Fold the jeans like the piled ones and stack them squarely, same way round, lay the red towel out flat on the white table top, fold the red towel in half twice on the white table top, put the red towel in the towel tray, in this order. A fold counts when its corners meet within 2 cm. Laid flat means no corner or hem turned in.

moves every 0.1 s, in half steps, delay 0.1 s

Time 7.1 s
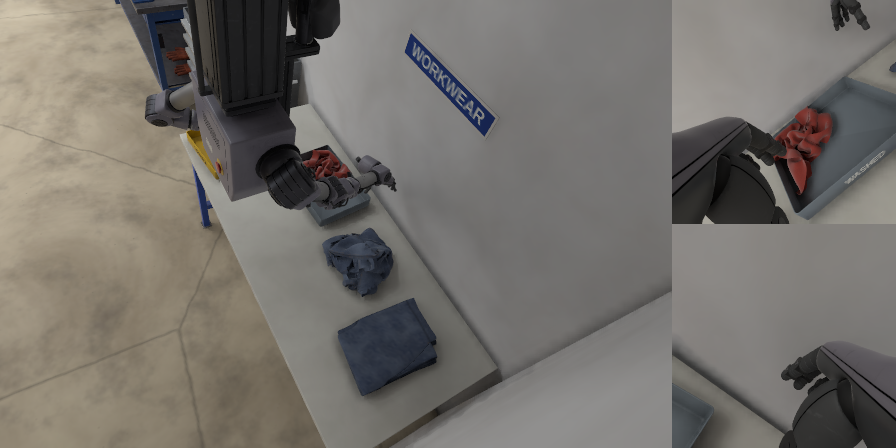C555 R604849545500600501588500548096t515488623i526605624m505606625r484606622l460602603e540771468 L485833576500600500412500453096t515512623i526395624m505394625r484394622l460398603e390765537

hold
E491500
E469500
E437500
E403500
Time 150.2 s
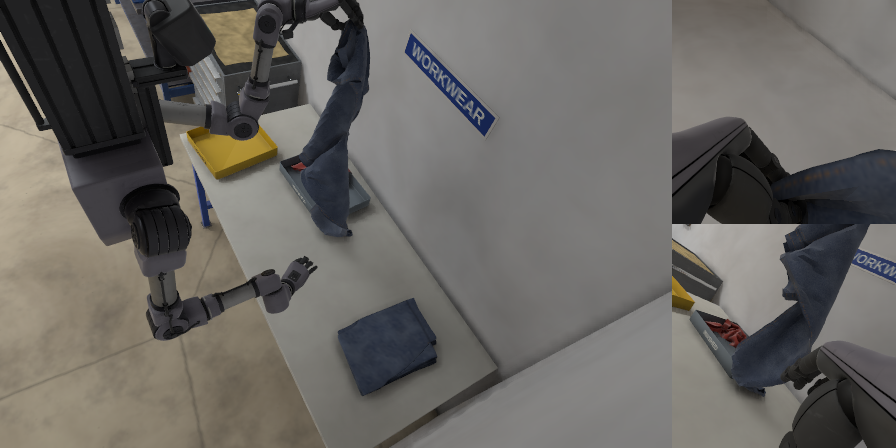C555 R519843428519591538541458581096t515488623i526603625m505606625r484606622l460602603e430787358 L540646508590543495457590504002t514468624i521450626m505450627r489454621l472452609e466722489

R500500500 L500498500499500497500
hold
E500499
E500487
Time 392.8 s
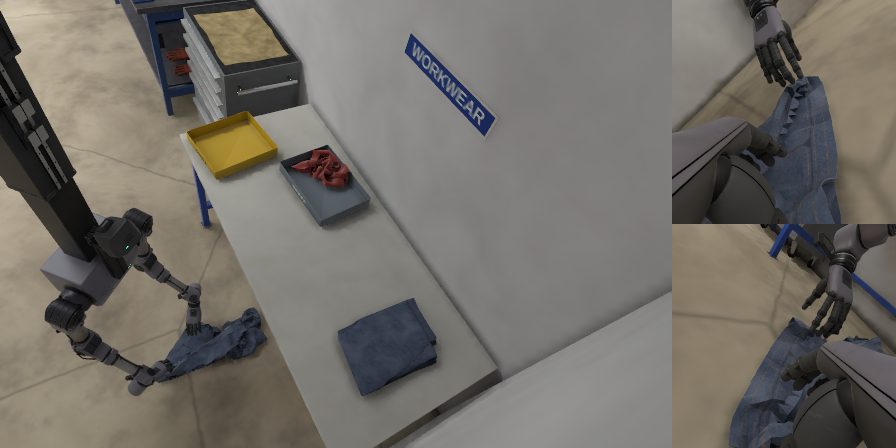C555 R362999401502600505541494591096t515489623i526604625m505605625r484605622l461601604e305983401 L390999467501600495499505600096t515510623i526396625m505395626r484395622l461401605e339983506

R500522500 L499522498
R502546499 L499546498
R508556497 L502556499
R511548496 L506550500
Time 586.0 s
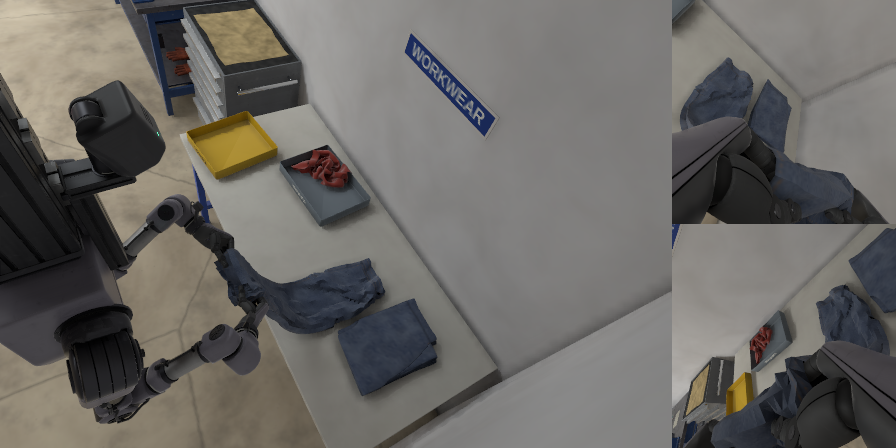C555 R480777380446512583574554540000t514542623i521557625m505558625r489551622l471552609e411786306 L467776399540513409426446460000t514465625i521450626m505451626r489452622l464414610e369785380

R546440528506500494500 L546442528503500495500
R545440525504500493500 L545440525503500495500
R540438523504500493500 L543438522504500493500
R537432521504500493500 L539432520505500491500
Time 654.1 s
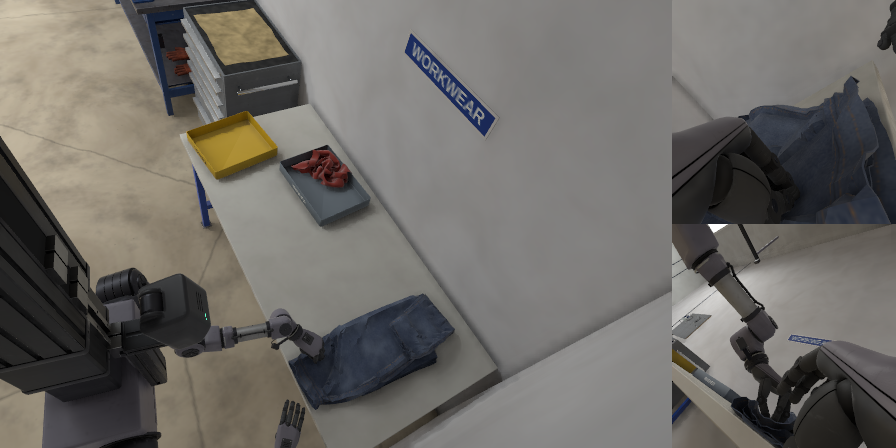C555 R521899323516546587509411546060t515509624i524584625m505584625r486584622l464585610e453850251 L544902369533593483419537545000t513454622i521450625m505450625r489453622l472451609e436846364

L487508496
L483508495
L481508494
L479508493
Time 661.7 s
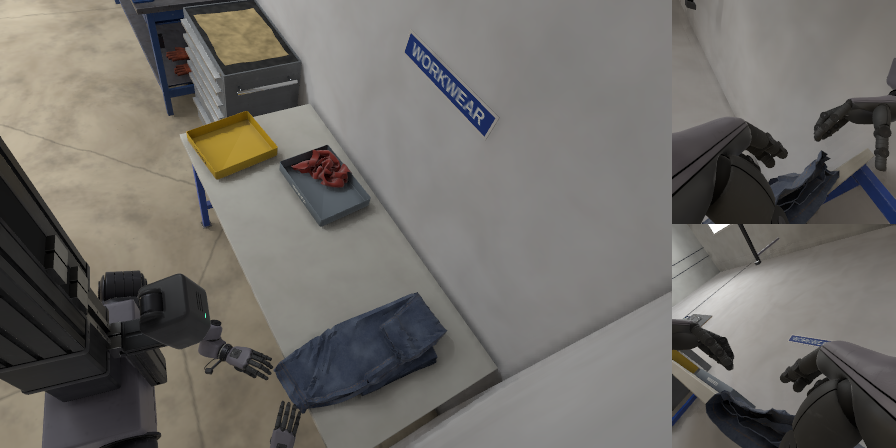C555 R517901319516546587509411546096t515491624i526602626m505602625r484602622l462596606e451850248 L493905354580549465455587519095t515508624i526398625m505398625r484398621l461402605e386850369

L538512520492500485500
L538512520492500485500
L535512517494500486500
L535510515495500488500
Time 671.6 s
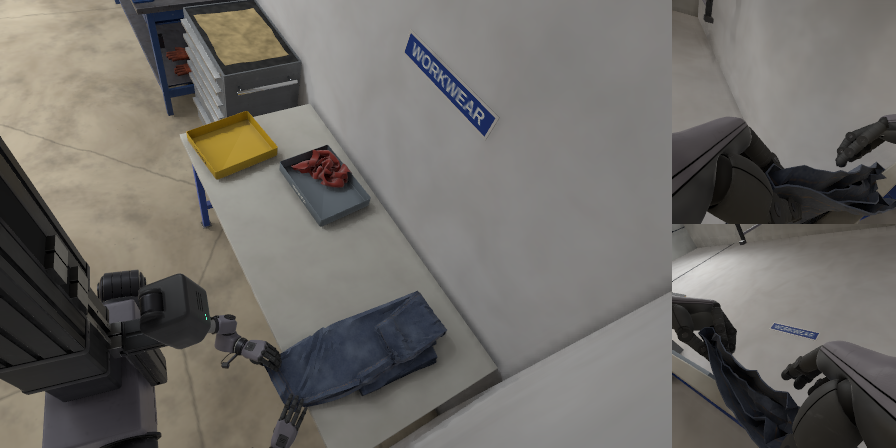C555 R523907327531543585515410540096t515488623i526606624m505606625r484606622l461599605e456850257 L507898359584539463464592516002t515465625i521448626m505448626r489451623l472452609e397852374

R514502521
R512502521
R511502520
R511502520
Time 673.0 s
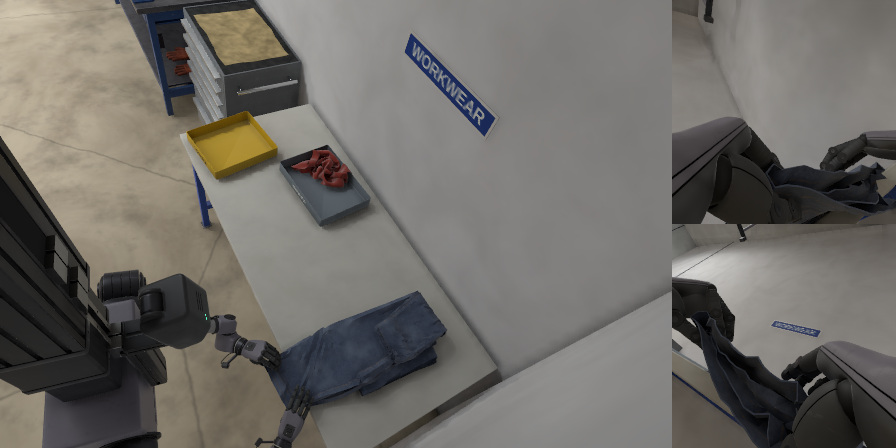C555 R528907335531543585515410541096t515488623i526606624m505606625r484606622l461600604e465847263 L507898359584539463464592516002t515465625i521448626m505448626r489451623l472452609e397852374

hold
hold
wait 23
R499498502t500504501i500497501m500499500r500499500l500499501
R501494503t500509501i499493501m500495500r500496500l501496502
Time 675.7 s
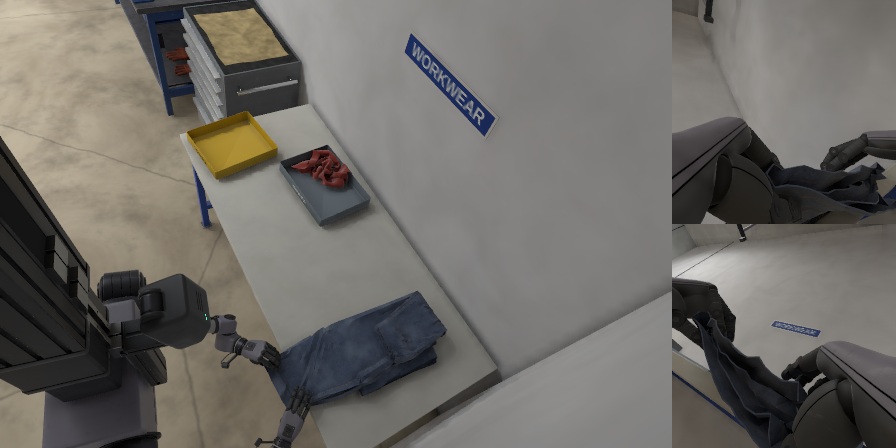C555 R528907334531543585515410541096t515488623i526606624m505606625r484606622l461601604e465847263 L507898359584539463464592516002t515465625i521448626m505448626r489451623l472452609e397852374

R501494503t500509501i499493501r500495500
R501494503t500507500i499495500m500494500r500495500l500498501
R503494503t500506500i500496500m500494500r500495500l500499501
R504492501t500506500i500496500m500494500r500495500l500499501
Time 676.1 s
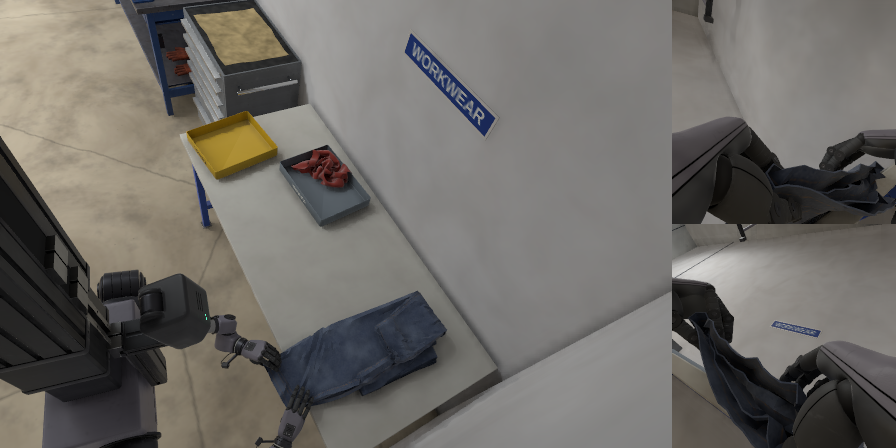C555 R528906335531543585515410541087t515498624i525598626m505601625r484601622l461597606e464848263 L507898359584539463464592516002t515465625i521448626m505448626r489451623l472452609e397852374

R502492501t500507500i500495500m500495500r500495500l501497502
R498492499t500507500i500496500m500495500r500495500l501496502
R497494501t500507500i500495500m500495500r500495500
R497492501t500506500i500495500m500495500r500495500l501496502
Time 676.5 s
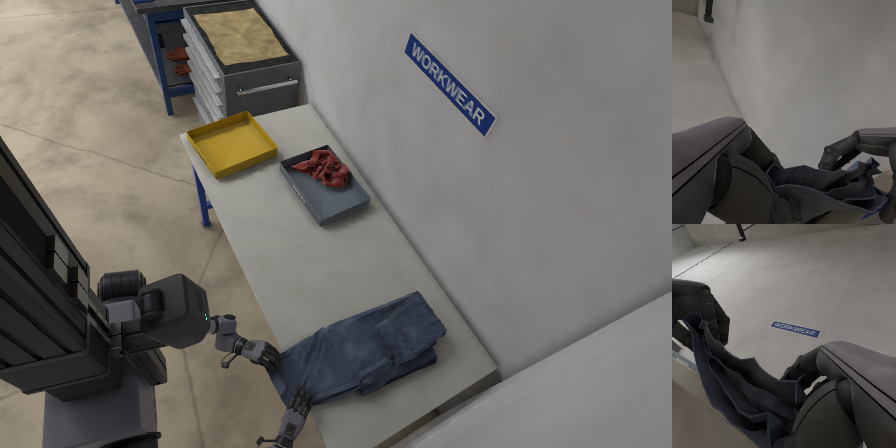C555 R529905335531543585515410541073t515505624i525592626m505594625r485594622l462594607e462848262 L507898359584539463464592516002t515465625i521448626m505448626r489451623l472452609e397852374

R498492499t500505500i500495500m500495500r500495500l501496501
R499492497t500505500i500495500m500495500r500495500l501496501
R499492497i500495500m500495500r500495500l501496500
R500492500t500504500i500495500m500495500r500495500l500498499
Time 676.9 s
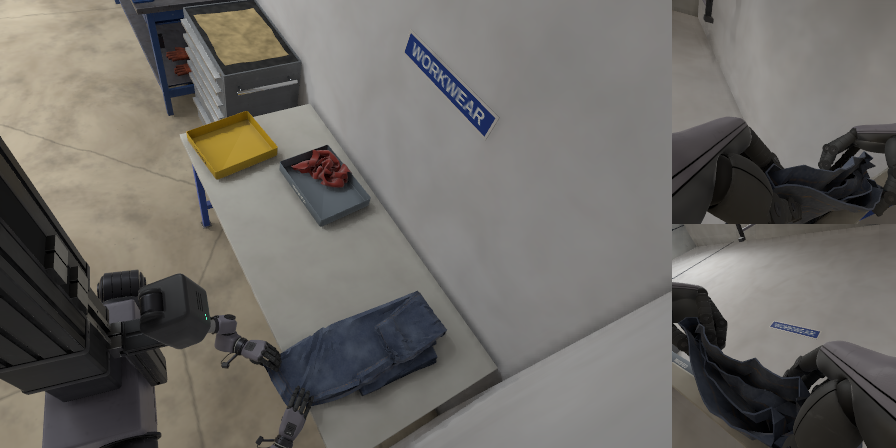C555 R529903335531543585515410541060t515511624i524586625m505587625r486588622l464586610e459849261 L507898359584539463464592516002t515465625i521448626m505448626r489451623l472452609e397852374

R497492501t500504500i500495500m500495500r500495500l500500499
R497492501i500495500m500495500r500495500
R498492499t500503500i500495500m500495500r500495500l500498499
R500492500t500503500i500495500m500495500r500495500l501496500
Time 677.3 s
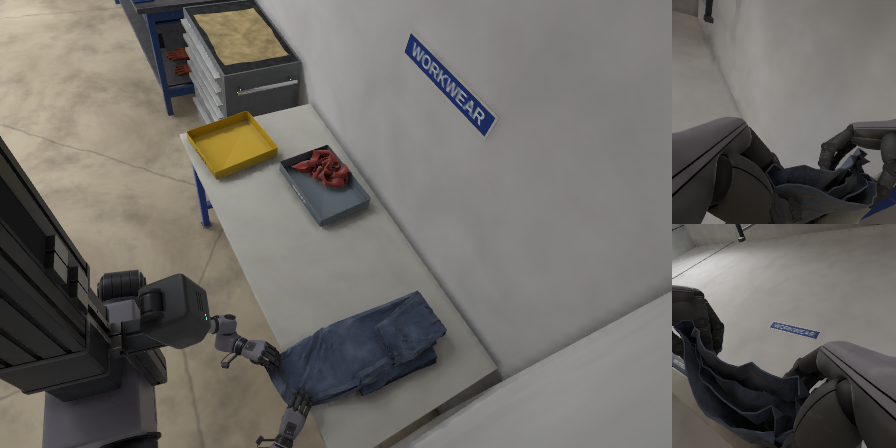C555 R529901335531543584515410541050t515515624i523579625m505581625r486582622l464584610e457850261 L507898359584539463464592516002t515465625i521448626m505448626r489451623l472452609e397852374

R500492500t500503500i500495500m500495500r500495500l501496500
R500492500t500503500i500495500m500495500r500495500l501495500
R498492499t500503500i500495500m500495500r500495500
R498494499t499503500i500495500m500495500r500495500l501496500
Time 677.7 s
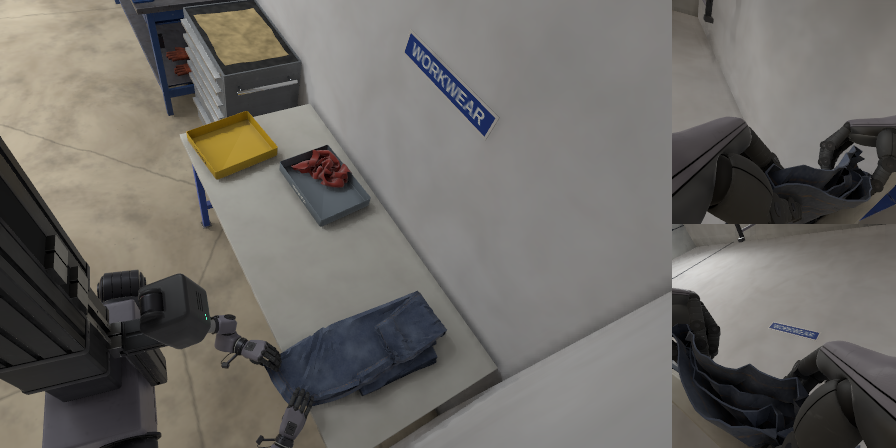C555 R529899335531543585515410541041t516518624i523573625m505575625r487576622l465578609e456850260 L507898359584539463464592516002t515465625i521448626m505448626r489451623l472452609e397852374

R498496499t499504500i499495500m500495500r500495500l501495500
Ri499495500m500495500r500495500l501495500
Rt500504500i499494500m500495500r500495500l501495500
Rt500504500i499494500m500495500r500495500l501495500
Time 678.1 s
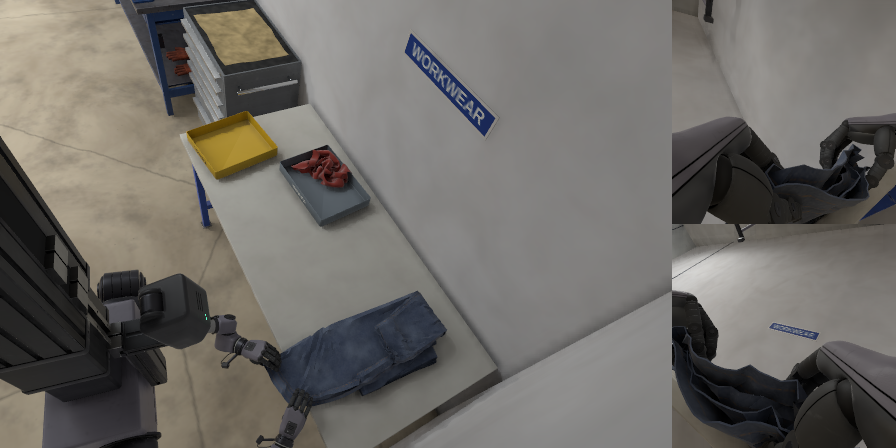C555 R529899335531543585515410541031t515521624i522567626m505568625r487569622l467572609e455850260 L507898359584539463464592516002t515465625i521448626m505448626r489451623l472452609e397852374

Rt500504500i499494500m500495500r500495500l501495500
Rt500504500i499494500m500495500r500495500l501495500
Rt500505500i499494500m500495500r500495500l501495500
Rt500505500i499494500m500495500r500495500l501495500
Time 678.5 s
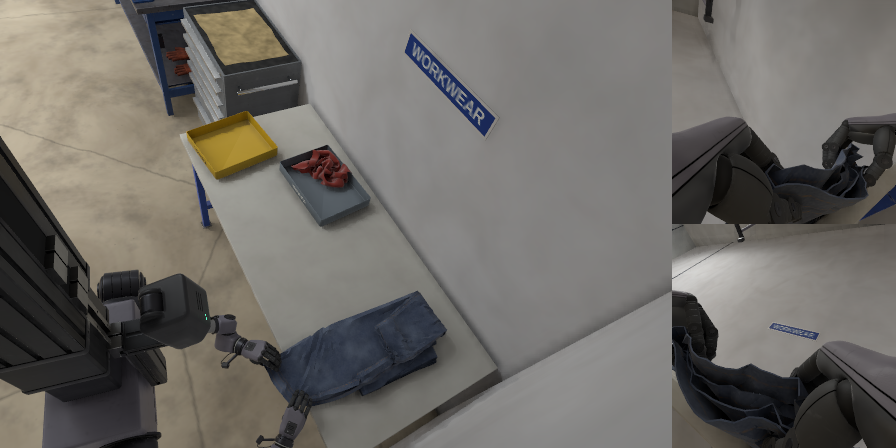C555 R529898335531543585515410541020t515525624i521559626m505561625r488562622l468565609e455850260 L507898359584539463464592516002t515465625i521448626m505448626r489451623l472452609e397852374

Rt500505500i499493500m500495500r500495500l501495500
Rt500506500i499493499m500495500r500495500l501495500
Rt500506500i499492498m500495500r500495500l501495500
Rt500506500m500495500r500495500l501495500
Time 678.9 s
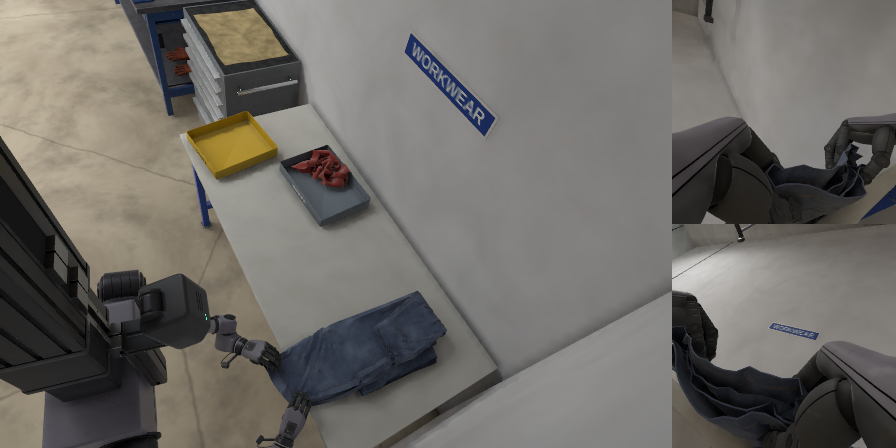C555 R529898335531543585515410541010t515530625i521552626m505556625r488557622l469560609e455850260 L507898359584539463464592516002t515465625i521448626m505448626r489451623l472452609e397852374

Rt500507500m500494500r500494500l501495500
Rt500503499m500494499r501494500l501495500
Rt501510498m500497499r500495500l501494500
Rt502525492i499487495m500494497l501495500
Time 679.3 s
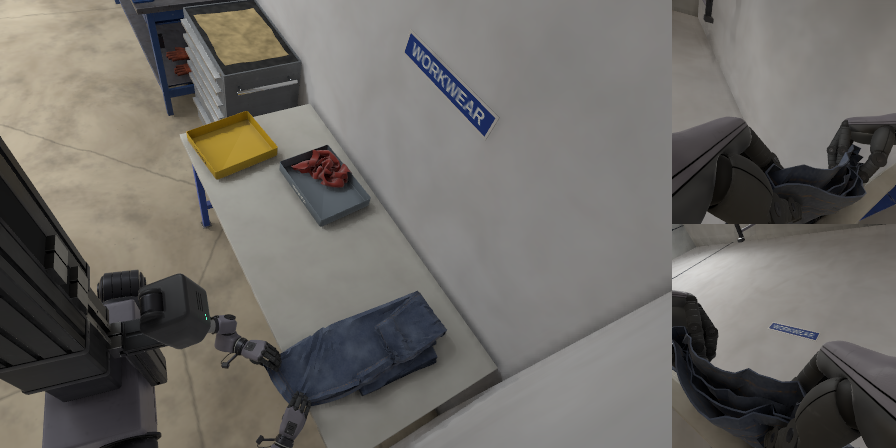C555 R529898335531543585515410541005t515531626i521551626m505551626r489550622l471554610e455850260 L507898359584539463464592516002t515465625i521448626m505448626r489451623l472452609e397852374

Rt504537484i498481491m500491494
Rt505541480i498477489m500489493
Rr500499499
R492498500 L492498500
R484496497500502500500 L485498500500502500500
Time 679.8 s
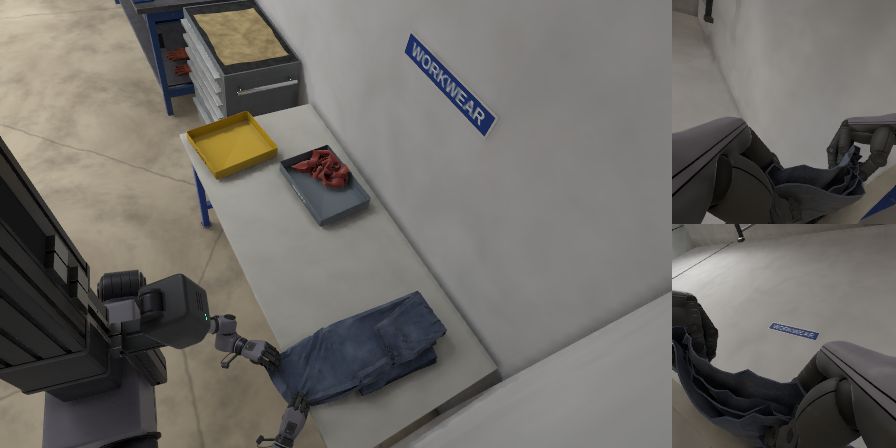C555 R529898335531543585515410541003t515533625i521550625m505551626r489548622l472549610e455850260 L507898359584539463464592516002t515465625i521448626m505448626r489451623l472452609e397852374

R478494495500504500500 L479498500500504500500
R476494495m500488494 L478498497
R476494495500504500500 L480496498499504502500
R479494493500504500500 L482494498
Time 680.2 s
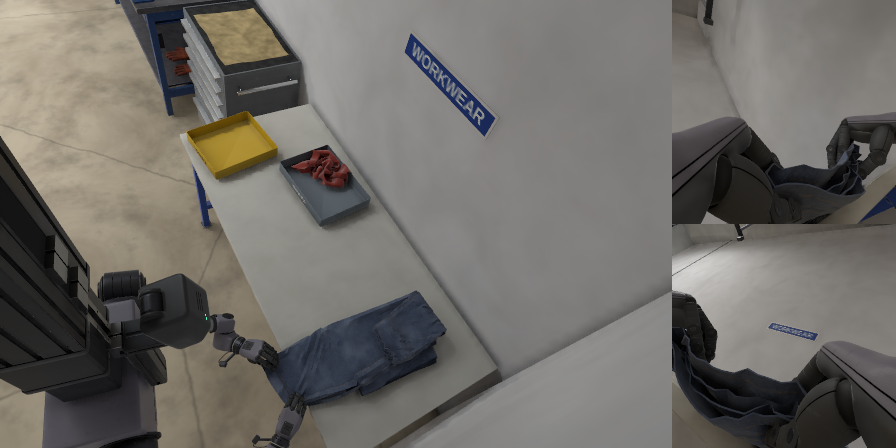C555 R526897335533543584516410540003t515533625i521550626m505551626r489548622l472549610e449851259 L504897359584539461465592516002t515465625i521448626m505448626r489451623l472452609e395852374

R478494495500504500500 L481496500500504500500
R478494495 L480498498
R478494495500504500500 L482496498500504500500
R477494493 L482494498
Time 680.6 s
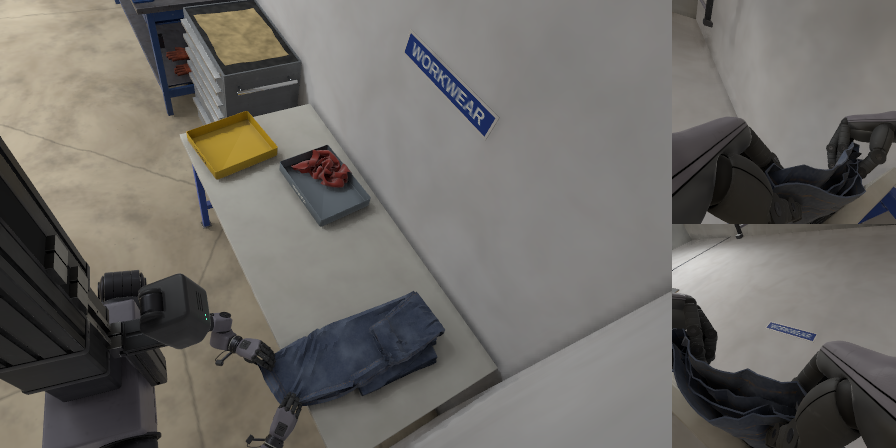C555 R522896334535544583517410540003t514533625i521550626m505551626r489549622l472549610e442852257 L501896358583539460465592517002t515465625i521448626m505448626r489451622l472452609e392851374

R476494495502504501500 L481494500500504500500
R476494495 L482496498
R478494495500504500500 L484496499500504500500
R479494493 L484496499
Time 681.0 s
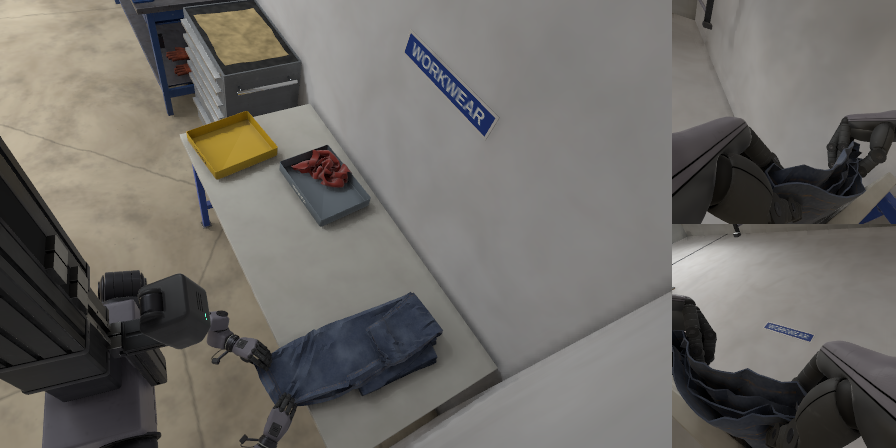C555 R517895333537543582518410539003t514533625i521550626m505552626r489549622l472549610e436852256 L498895358582539458465592518002t515465625i521448626m505448626r489451622l472452609e389851375

R478494495500502500500 L481496500500502500500
R478494495500504500500 L482496498500504500500
R476494495 L484496499
R478494495500504500500 L484496499500502500500
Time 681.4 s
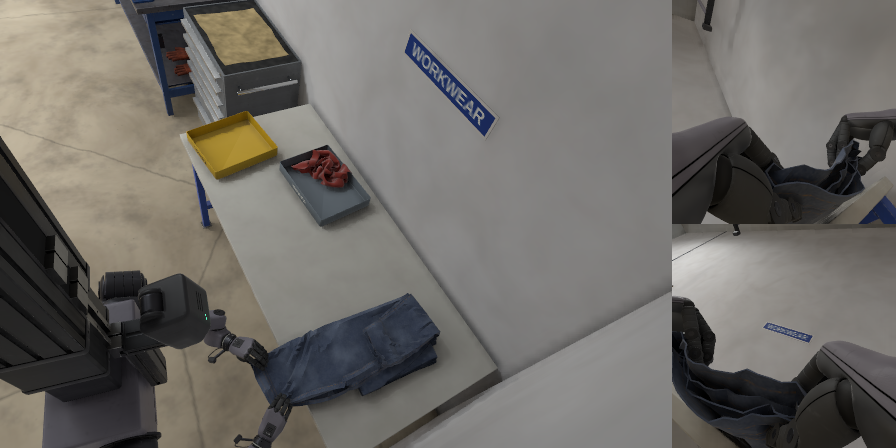C555 R513893332539543581519410539003t514533625i521550626m505552626r489549622l472549610e430852255 L494894358581539456466592519002t515465625i521448626m505448626r489452622l472452609e386850376

R485496495 L487496500
L492498500500502500500
hold
hold
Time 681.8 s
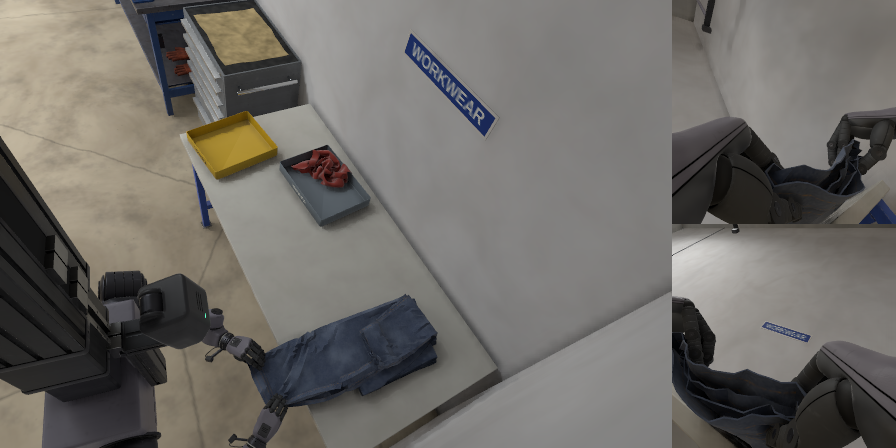C555 R510892332540543581520410539003t514533625i521550626m505552626r489549622l472549610e426852254 L492893358580539454466592519002t515465625i521448626m505448626r489452622l472452609e384849376

hold
hold
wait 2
R497498497
R489496495 L490496497499500502500
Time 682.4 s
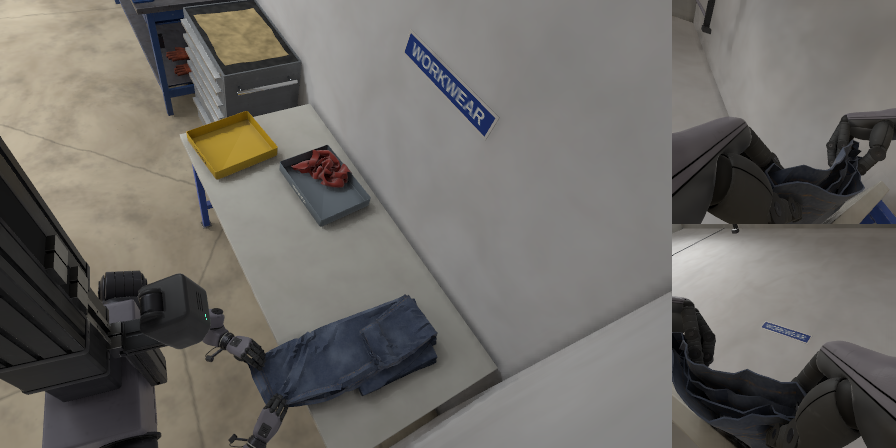C555 R510892332540543581520410539003t514533625i521550626m505552626r489549622l472549610e426852254 L492893358580539454466592519002t515465625i521448626m505448626r489452622l472452609e384849376

R484494491 L483494493
R478492489 L478494489499500502500
R480490490501500503500 L478492489499500504500
R494482494503498511500 L493482496491498508500
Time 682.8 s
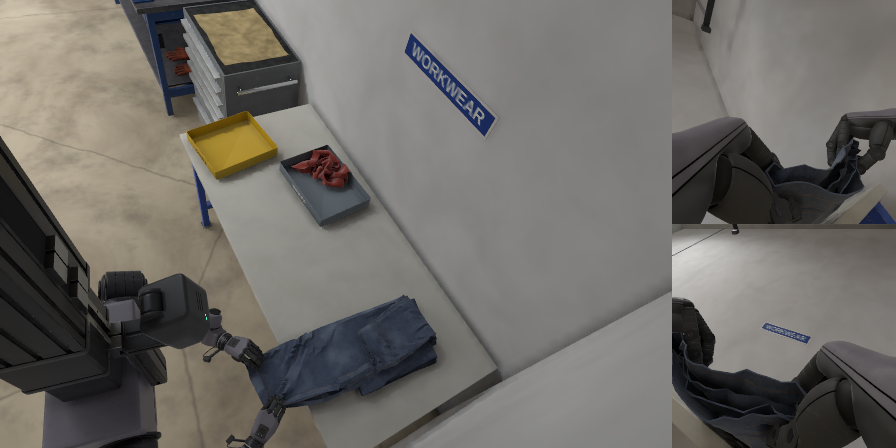C555 R508891331540543581520410539003t514533625i521550626m505552626r489549622l472549610e423851253 L490892357580539454465592519002t515465625i521448626m505448626r489452622l472452609e381849375

R507470498502496520500 L505472504481496513500
R515464500503496524500t506540480 L515464507476494516500
R514464502504496526500 L513464506476494518500
R514466502504496526500 L513466506478492518500
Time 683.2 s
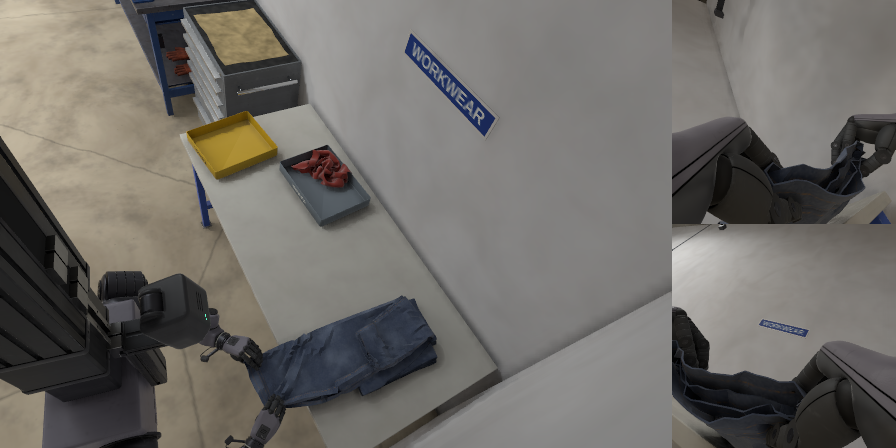C555 R508886330533546583530412537003t514533625i521550626m505552626r489549622l472549610e421851252 L490887357577541451457590508002t515465625i521448626m505448626r489452622l472452609e377848374

R514464502502496526500 L515466507478492518500
R516464503502496526500 L515466505476494516500
R514464502502496526500 L515466505476494516500
R516464503504496526500 L515466507478492518500
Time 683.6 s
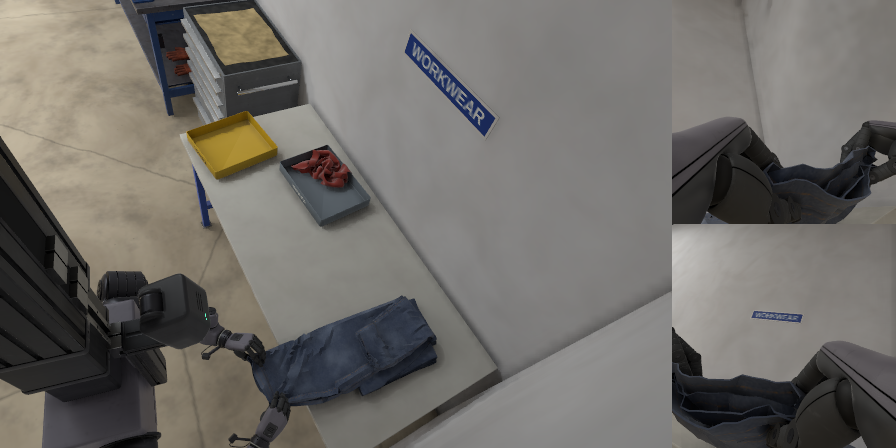C555 R511879331521549585545418536003t514533625i521550625m505552626r489548622l472549610e420851254 L493880358574542448446584492002t514465625i521448626m505448626r489452622l472452609e374847372

R516466501504496526500 L515466505478492518500
R516464501502496526500 L515466505476492518500
R514466502502496526500 L517466505476494516500
R515466505502496526500 L517468507478494516500
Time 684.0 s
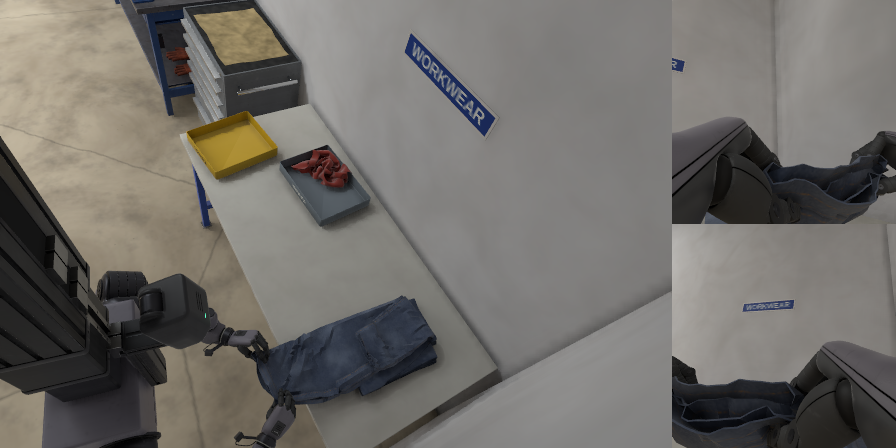C555 R514872332509550586559427536002t513533625i521550625m505552626r489548622l472549610e421851256 L496873359571543444437573475002t513465625i521448626m505448626r489452622l472452609e372846367

R519466506501496525500 L520468508480494519500
R525470506496498526500 L526472510481498521500
R531474508491500529500 L534476513484500524500m500512494
R534476513491500529500 L537478516485502527500
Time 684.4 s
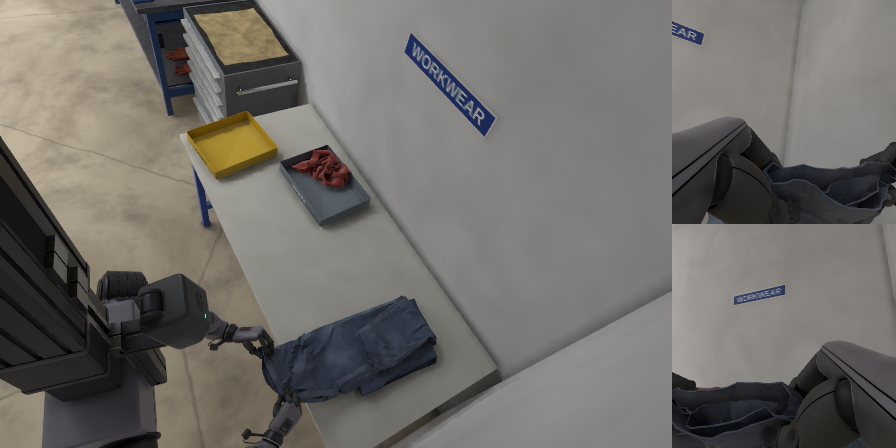C555 R517866333498550586570439537002t513533625i521550625m505552626r489548622l472549610e425852260 L500867360567543439429560464002t513465625i521448626m505448626r489452622l472452609e375847359

R536476511489500528500 L535478515485500527500
R537478509489500528500 L536480513485500527500
R535478509489500528500 L536482513484502524500
R534478511489500528500 L538480514484502524500
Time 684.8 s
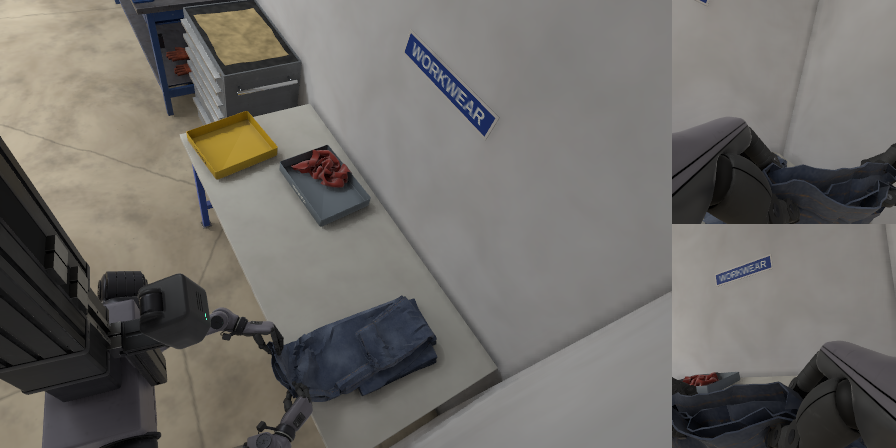C555 R524861335487555583581458541002t512533625i521549625m505552626r489548622l472549610e432852268 L508862363557548434418541459002t512465625i521449626m505448626r489452622l472452609e386849353

R534478511487500527500 L537478516485502527500
R534478511487500527500 L535478515485502527500
R532478510490500526500 L533482515486502525500
R523486507493500517500t508540480 L522488511491500516500
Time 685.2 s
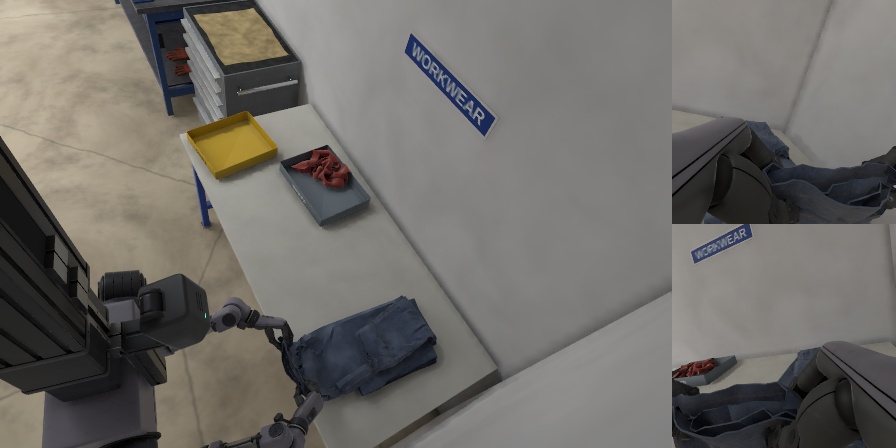C555 R531857337476557578587478543002t512533625i521549625m505552626r489548622l472549610e443851275 L515858365547550427412520457002t512465625i521449626m505448626r489452622l472452609e398851355

hold
hold
hold
hold
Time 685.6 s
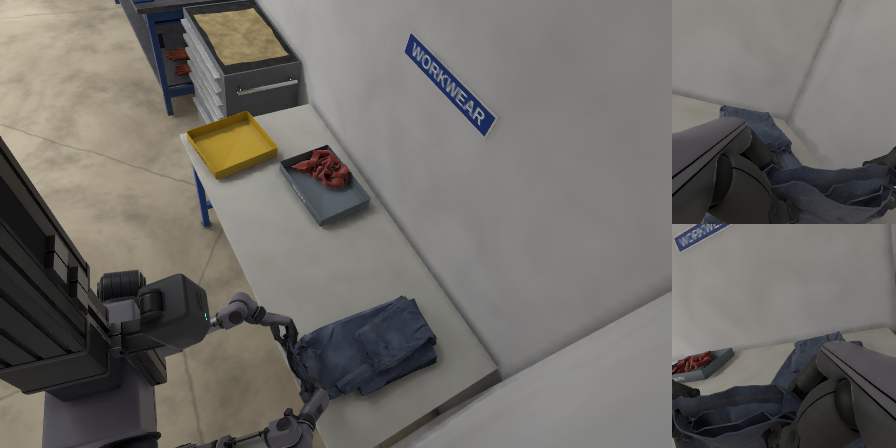C555 R534856338471558576589486544002t511533625i521549625m505552626r489549622l472549610e448850277 L517857366544550425411512456002t512465625i521449626m505448626r489452622l472452609e402852357

R501490498e501492498 L500492500e499492502
R499476497e501478498 L500478500e499478502
R501460498e501464498 L500462500e501464503
R502450501e502458501 L500450500e502458501
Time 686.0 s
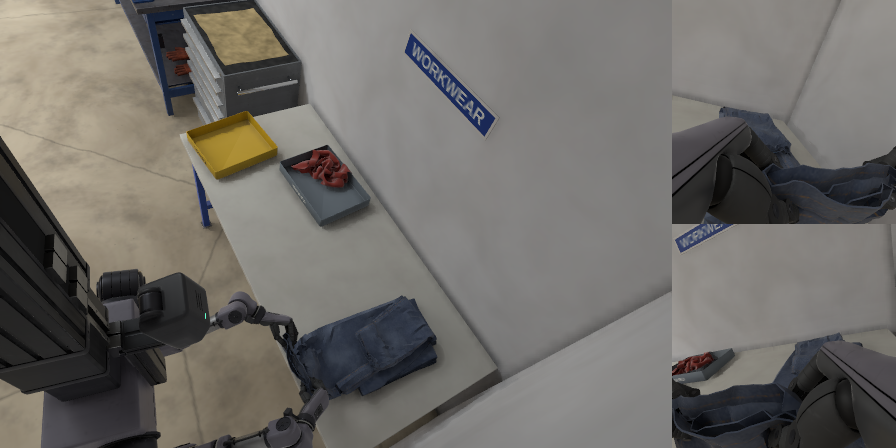C555 R534853338472558576589486544002t511533625i521549625m505552626r489549622l472549610e447848277 L517855366544550425411513456002t512465625i521449626m505448626r489452622l472452609e402850356

R502446501e504456501 L500446500e502456501
R501450498e503458499 L499452502e501458503
R501456498e501458498 L500458500e501458503
R501464498e499460496 L500466500e499458504
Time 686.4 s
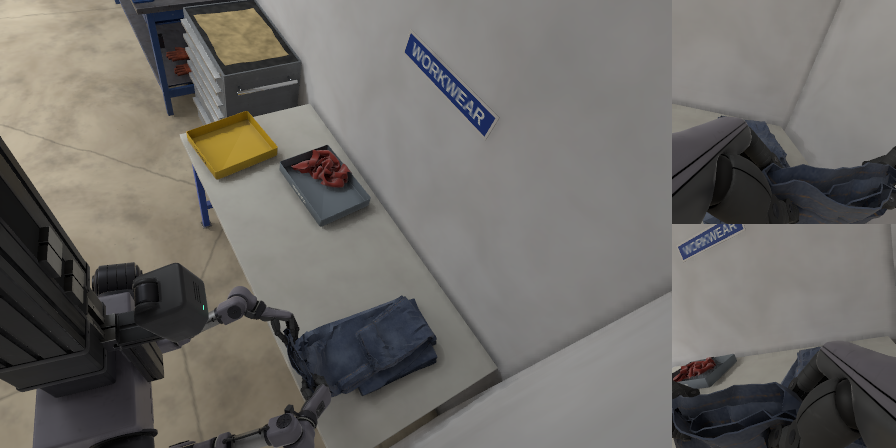C555 R534843338472558577589486544002t511533625i521549625m505552626r489549622l472549610e448839278 L518844366544550425411513456002t512465625i521449626m505448626r489452622l472452609e403841356

R501478498e497466495 L500478500e497464503
hold
hold
hold
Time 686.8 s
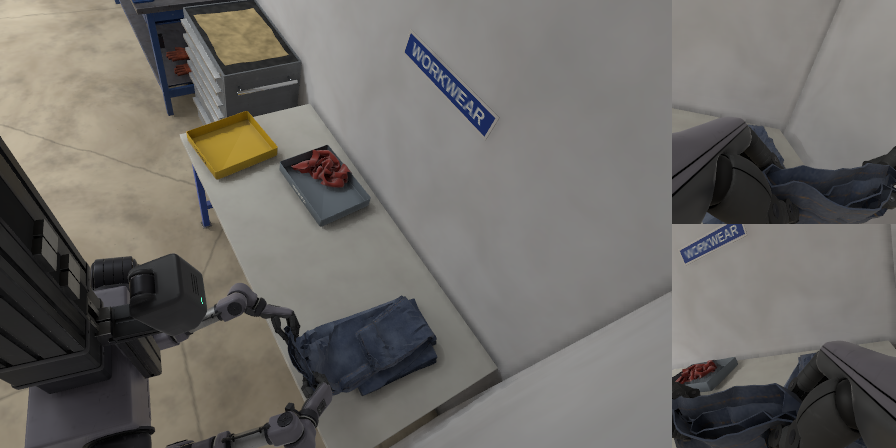C555 R534838338472558577589486544002t511533625i521549625m505552626r489549622l472549610e447832277 L518839366544550425411513456002t512465625i521449626m505448626r489451622l472452609e402834356

hold
hold
hold
B503501500
B510502501
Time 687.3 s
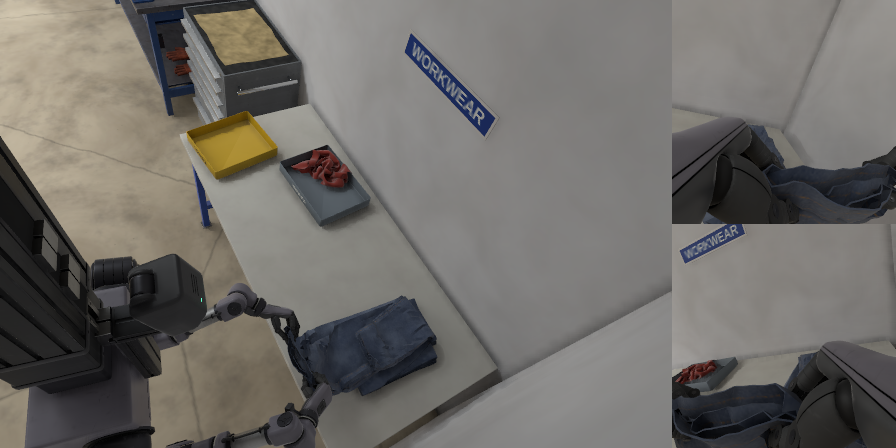C555 R534838338472558576589486544002t511533625i521549625m505552626r489549622l472549610e447833277 L518839366544550425411513456002t512465625i521449626m505448626r489451622l472452609e402834356

B520504501
R504496501 B529506502
B537508503
B545509503
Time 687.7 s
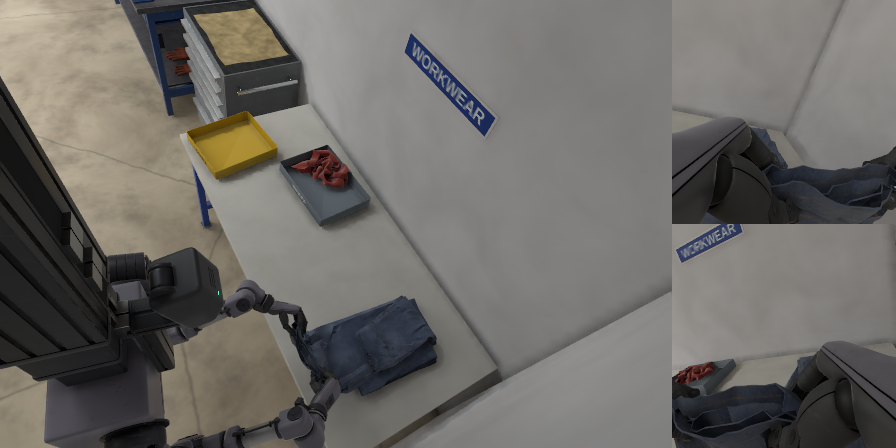C555 R542838343471558576589486544002t511533625i521549625m505552626r489549622l472549610e454833281 L525839371544550426411513456002t512465625i521449626m505448626r489452622l472452609e409834360

B552510503
B558512504
B562513505
B567513505
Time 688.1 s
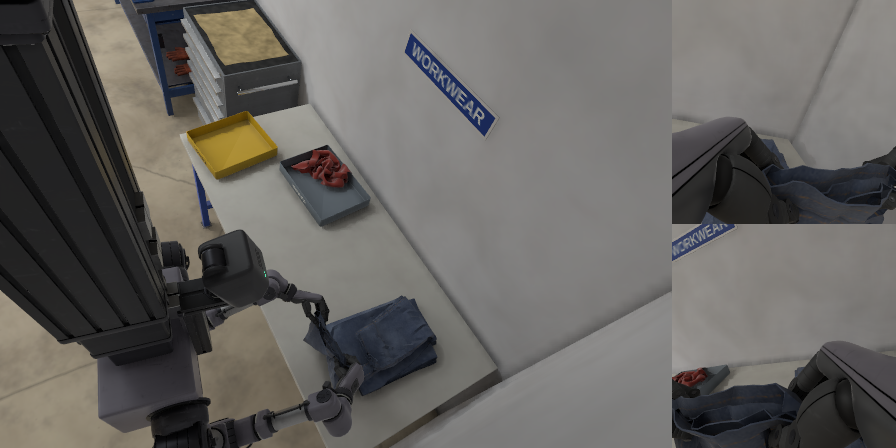C555 R562838355470558576588486545002t511533625i521549625m505552626r489548622l472549610e473833291 L545839383545550426412513455002t512465625i521449626m505448626r489452622l472452609e427834370

B569513504
B571513504
B572513505
B570513505
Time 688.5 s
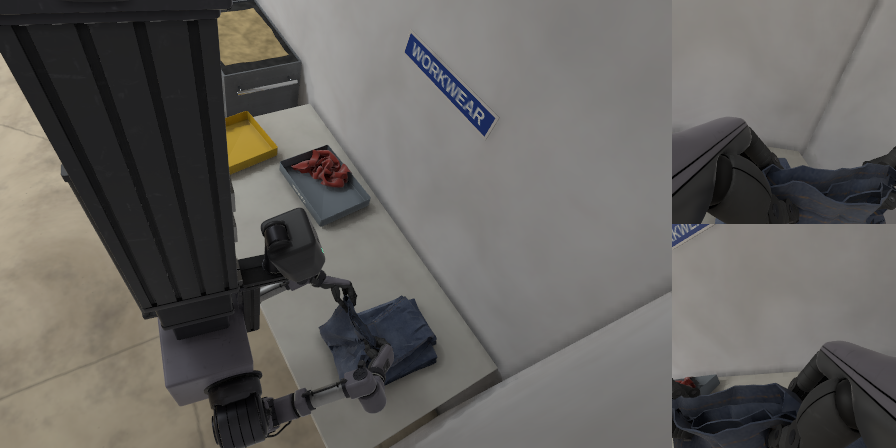C555 R587838371469558576588486546002t511533625i521549625m505552626r489548622l472549610e499833306 L571839399546550427412513454002t512465625i521449626m505448626r489452622l472452609e452834384

B568513505
B565513504
B560512504
B554510504
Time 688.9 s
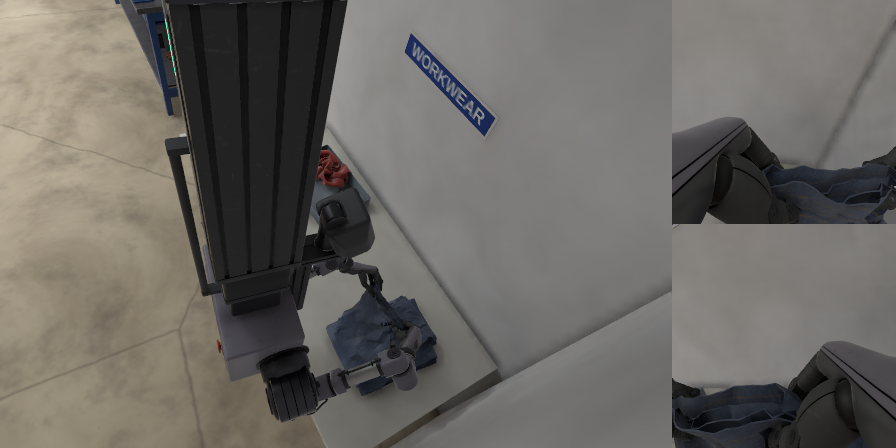C555 R612838387468558575587486547002t511533625i521549625m505552626r489548622l472549610e526833321 L595839415547550427413513453002t512465625i521449626m505448626r489452622l472452609e477834398

B548509504
B542508503
B534506502
B526504501
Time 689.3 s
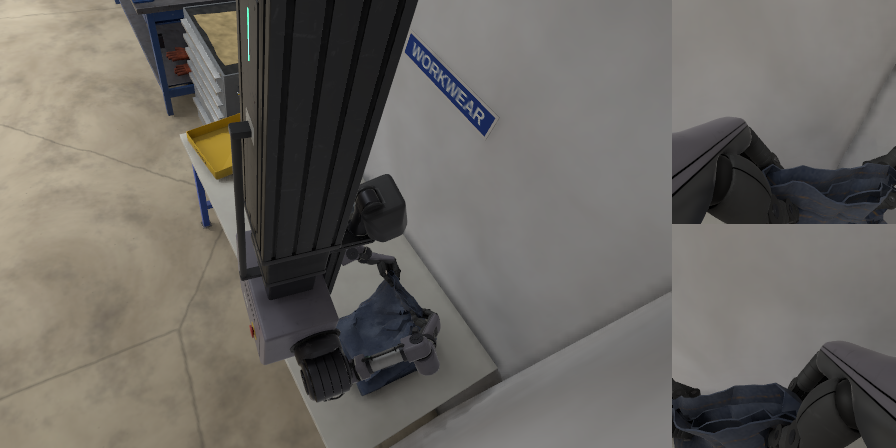C555 R629838398468558575586486548002t512533625i521549625m505552626r489548622l472549610e544833332 L612839426548550428413513452002t512465625i521449626m505448626r489452622l472452609e495834409

B516503501
hold
hold
hold
